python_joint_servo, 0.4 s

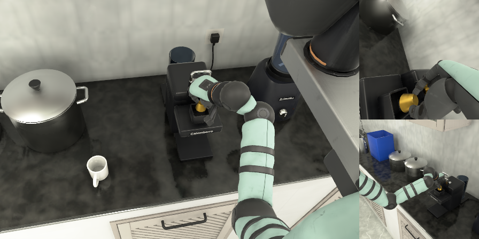R joints 18 30 87 -56 -63 1, 638 -63 276, 31 -24 -92, 80 59 11, 11, tips 15 26 124, 21 59 126, 5 45 62, -12 43 55, -28 40 51. Torso joints 480. Camera 27 184 1026, 58 -17 -80, -20 -98 7
arm.servo_j([0.315, 0.529, 1.522, -0.981, -1.094, 0.017])
arm.gripper.move(0.011)
arm.move_thumb(0.015, 0.026, 0.124)
arm.move_index(0.021, 0.059, 0.126)
arm.move_middle(0.005, 0.045, 0.062)
arm.move_ring(-0.012, 0.043, 0.055)
arm.move_little(-0.028, 0.040, 0.051)
torso.move(0.480)

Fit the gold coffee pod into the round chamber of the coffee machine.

arm.servo_j([0.294, 0.479, 1.478, -0.817, -1.043, -0.149])
arm.gripper.move(0.000)
arm.move_thumb(0.017, 0.031, 0.123)
arm.move_index(0.021, 0.054, 0.124)
arm.move_middle(0.005, 0.045, 0.065)
arm.move_ring(-0.012, 0.042, 0.058)
arm.move_little(-0.028, 0.039, 0.053)
